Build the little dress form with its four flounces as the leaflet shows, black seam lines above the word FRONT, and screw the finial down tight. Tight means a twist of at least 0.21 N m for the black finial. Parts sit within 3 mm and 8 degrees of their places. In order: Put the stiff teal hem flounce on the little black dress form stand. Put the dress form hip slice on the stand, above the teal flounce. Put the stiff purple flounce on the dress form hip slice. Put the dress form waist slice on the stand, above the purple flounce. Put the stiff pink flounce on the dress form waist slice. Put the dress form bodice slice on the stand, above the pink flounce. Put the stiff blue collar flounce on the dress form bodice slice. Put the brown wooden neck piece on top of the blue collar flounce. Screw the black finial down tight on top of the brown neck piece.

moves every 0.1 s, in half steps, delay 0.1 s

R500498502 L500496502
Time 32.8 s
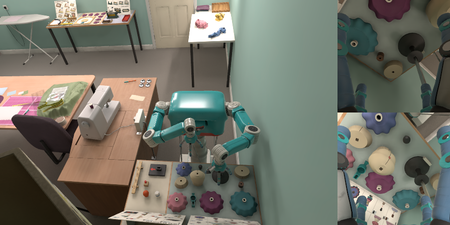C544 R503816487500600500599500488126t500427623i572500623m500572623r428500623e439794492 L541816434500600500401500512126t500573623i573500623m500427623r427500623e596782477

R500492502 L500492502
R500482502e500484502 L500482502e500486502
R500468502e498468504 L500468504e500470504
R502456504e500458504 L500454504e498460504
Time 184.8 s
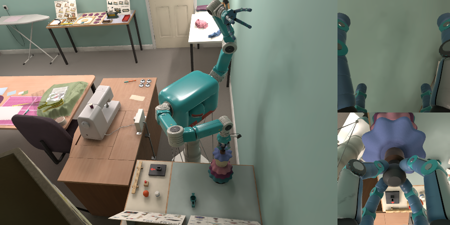C544 R553798469500600499419500441025t500481623i520500623m500520623r482500623e483742451 L576631530551513415427454449126t500573623i573500623m500427623r427500623e577689589

Rt500496500i503500500m500503500r497500500
Rt500494500i506500500m500505500r493500500
Ri504500500m500505500
hold
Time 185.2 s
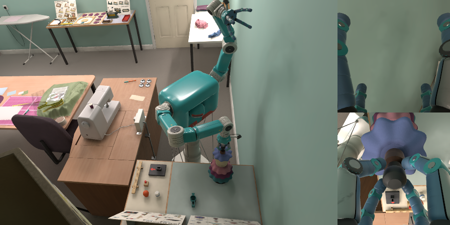C544 R553800469500600500419500441033t500477623i524500623m500523623r478500623e483743451 L577631530551513415427454449126t500573623i573500623m500427623r427500623e577689589

hold
R498496500500494500500
R498496502500456500500
R498494502500414500500
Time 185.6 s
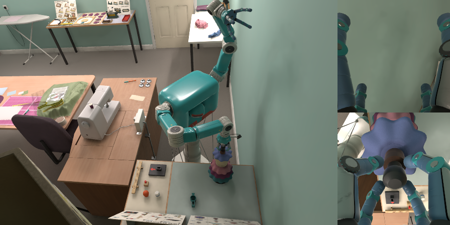C544 R553799469500600500420500440039t500474623i526500623m500527623r473500623e483743451 L577631530551513415427454449126t500573623i573500623m500427623r427500623e577689589

R498496502500392500500
R498496500500388500500
R498496500500388500500e500512496
R498496500500390500500
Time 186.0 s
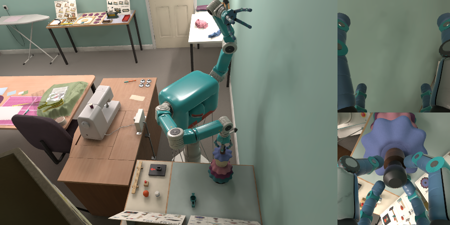C544 R553799469500600500480500402040t500474623i526500623m500527623r473500623e483746450 L577631530551513415427454449126t500573623i573500623m500427623r427500623e577689589

R498496502500388500500
R498498502500388500500
R498496500500388500500e500510498
R498496500500388500500
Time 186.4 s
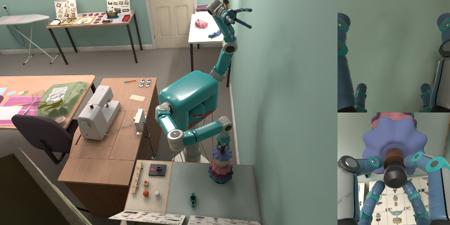C544 R553799469501600500558500419040t500474623i526500623m500527623r473500623e483749449 L577631530551513415427454449126t500573623i573500623m500427623r427500623e577689589

R500494500500388500500
R500496500500390500500
R500496500500390500500e506508500
R500496500498388500500
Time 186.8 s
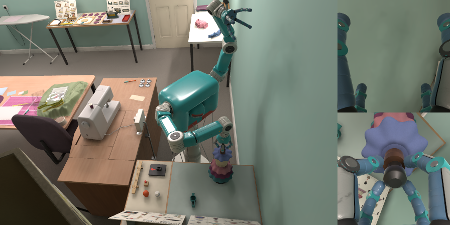C544 R553799469500600501599500488040t500474623i526500623m500527623r473500623e483752448 L577631530551513415427454449126t500573623i573500623m500427623r427500623e577689589

R500494500498388500500
R500496500500388500500
R500496500500388500500e504506500
R500496502500388500500
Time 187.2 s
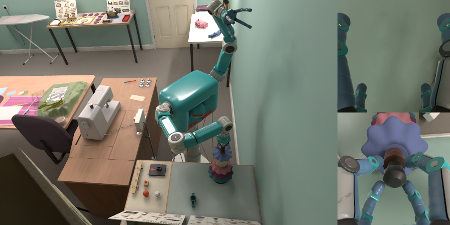C544 R553799469500600500583500556040t500474623i526500623m500527623r473500623e484754448 L576631530551513415427454449126t500573623i573500623m500427623r427500623e577689589

R500496502500388500500
R500496502500388500500
R500496502500388500500
R500496502500388500500e502504500
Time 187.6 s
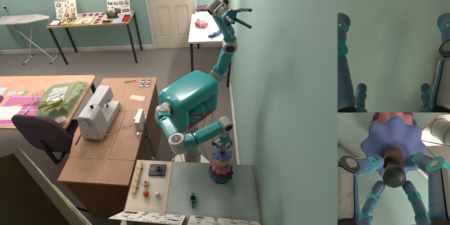C544 R553798469500600500504500600040t500474623i526500623m500527623r473500623e485756448 L577631530551513415427454449126t500573623i573500623m500427623r427500623e577689589

R500496502500390500500
R500496502500390498500
R500496502500388498500
R498496502500388500500
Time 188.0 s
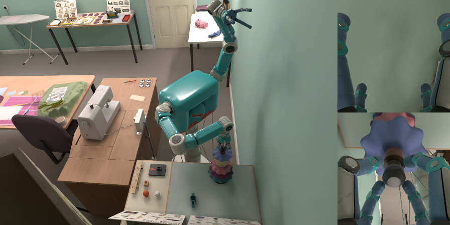C544 R553798469500600500430500571040t500474623i526500623m500527623r473500623e485758448 L577631530551513415427454449126t500573623i573500623m500427623r427500623e577688589

R498496504500388500500e500502500
R500496504500396500500
R500494502498434500500
hold
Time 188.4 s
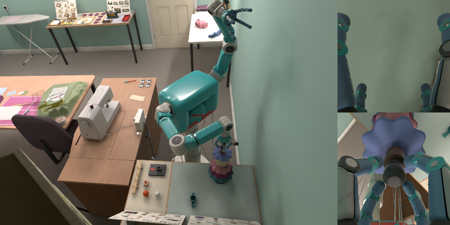C544 R553798469500600500400500498040t500474623i526500623m500527623r473500623e486759448 L577631530551513415427454449126t500573623i573500623m500427623r427500623e577689589

R498496500500496500500
hold
hold
hold
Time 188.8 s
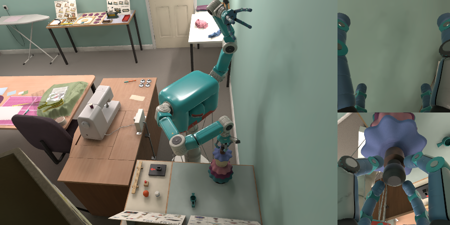C544 R553798469500600500401500487040t500474623i526500623m500527623r473500623e486759448 L576631530551513415427454449126t500573623i573500623m500427623r427500623e577689589

hold
Rt500504500i496500500m500496500r504500500
hold
Rt500504500i496500500m500496500
R500496502t500504500i496500500m500495500r504500500
Rt500504500i496500500r504500500
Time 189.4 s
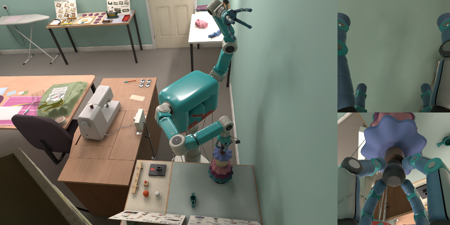C544 R553798469500600500401500487033t500477623i524500623m500524623r476500623e486759448 L577631530551513415427454449126t500573623i573500623m500427623r427500623e577689589

Rt500504500i496500500m500495500r504500500
Rt500500501i498500500m500499500r504500500
Rt500499500i501500500r504500500
Rt500505498i493500497m500493497r505500498
Rt500515493i480500490m500479490r518500490
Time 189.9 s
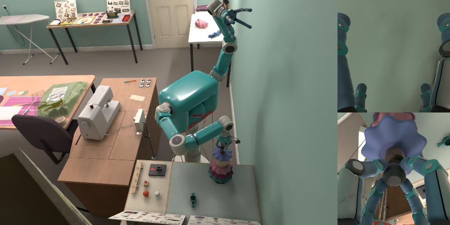C544 R553798469500600500401500487028t500480623i521500623m500521623r481500623e486759448 L576631530551513415427454449126t500573623i573500623m500427623r427500623e577689589

R500498500500524500500t500518490i474500485m500474485r524500485
R500498500500564500500t500517491i475500486m500475486r523500486
R500496500500594500500i476500487r522500487
R498496500500606500500
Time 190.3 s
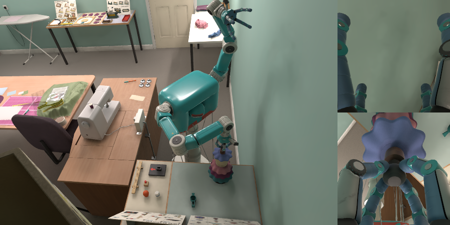C544 R554798469499600500402499518023t500482622i519500622m500519623r482500622e486759448 L576631530551513415427454449126t500573623i573500623m500427623r427500623e577689589

R498496500500606500500e496488500
R498496500500606500500
R498496500498608500500
R498496500498606500500
